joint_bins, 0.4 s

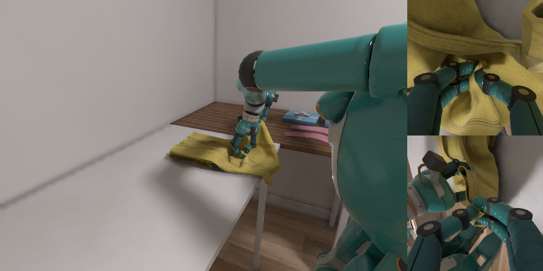R joints 51 83 -60 103 -49 53 -82, 415 -250 915, 5 70 -72, 5 -72 -69, 0, tips 0 -3 142, 12 4 145, -12 7 146. L joints 96 2 -98 63 -95 65 -50, 442 -142 805, 18 0 -98, -69 -71 -13, 0, tips 0 5 142, 12 -8 145, -12 -8 145. Torso joints 487. Base. Camera 158 694 1229, 44 -82 -37, -88 -48 -1

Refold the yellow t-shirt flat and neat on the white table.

128 128 128 128 128 128 128 0 128 128 128 128 128 128 128 128 128 133 137 131 143 129 130 136 0 128 128 128 128 128 128 128 128 128 128 128 128 128
